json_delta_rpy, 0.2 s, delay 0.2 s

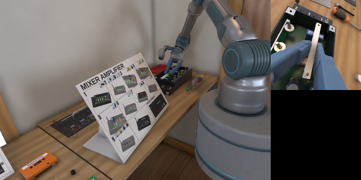R 489 -268 869, 7 71 -70, 99 2 12, 12. Base. Camera -46 691 1282, 58 -69 -43, -78 -62 -7

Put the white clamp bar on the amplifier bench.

{"arm": {"position": {"x": 0.0, "y": 0.0, "z": 14.6}, "grip": 0.00}}
